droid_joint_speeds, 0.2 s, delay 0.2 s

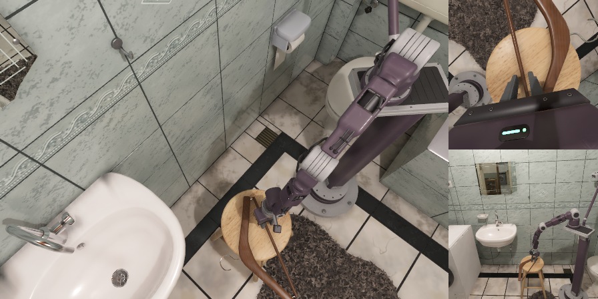R joints -44 110 -3 52 39 13 -101, 420 272 498, 2 16 -99, 95 31 7, 26. Camera 559 467 1658, 1 -41 -91, -100 5 -3

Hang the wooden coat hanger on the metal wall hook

[-0.04, 0.25, -0.10, -0.40, -0.09, 0.15, 0.22, 0.76]
